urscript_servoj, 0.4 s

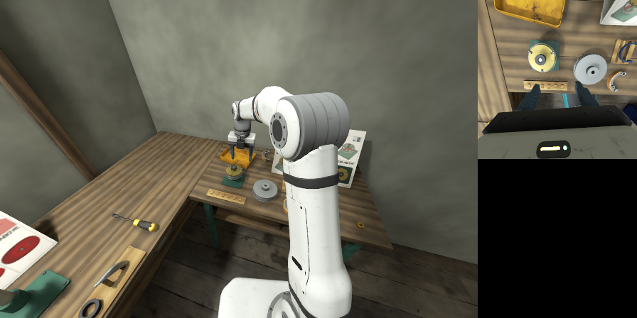R joints -19 24 89 0 66 25, 584 181 203, 0 1 -100, -11 -99 -1, 70. Torso joints 380. Base. Camera 9 155 662, 77 5 -63, 7 -100 0
servoj([-0.3306, 0.4221, 1.5602, 0.0065, 1.1530, 0.4363])
rq_move(93)
set_torso([0.380])
set_base([0.000, 0.000, 0.0000])

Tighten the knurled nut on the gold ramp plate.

servoj([-0.3123, 0.3511, 1.6282, 0.0052, 1.1609, 0.4187])
set_base([0.000, 0.000, -0.0001])
